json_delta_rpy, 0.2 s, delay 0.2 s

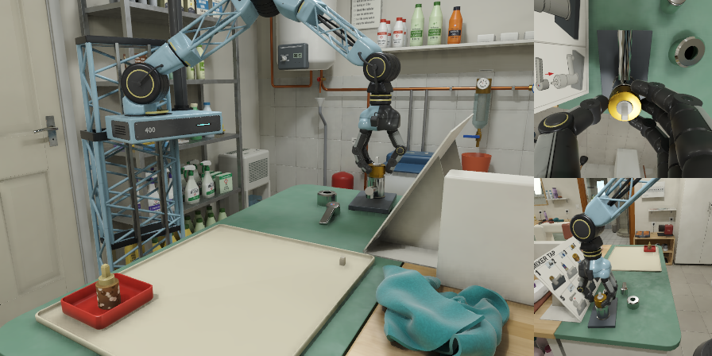R 744 373 972, 0 0 -100, -94 -35 0, 48, tips 0 -34 176, 30 20 176, 0 37 179, -30 21 177. Camera 1378 -645 1216, -72 65 -23, 68 74 -2

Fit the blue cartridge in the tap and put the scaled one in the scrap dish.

{"arm": {"position": {"x": 0.4, "y": 0.7, "z": -0.1}, "rotation": {"roll": 0.0, "pitch": 0.0, "yaw": 12.9}, "grip": 0.40, "thumb": {"thumb_x": 0.0, "thumb_y": -7.5, "thumb_z": 0.0}, "index": {"index_x": 0.0, "index_y": 10.2, "index_z": 1.0}, "middle": {"middle_x": 0.0, "middle_y": 7.1, "middle_z": -0.4}, "ring": {"ring_x": 0.0, "ring_y": 9.5, "ring_z": 1.0}}}
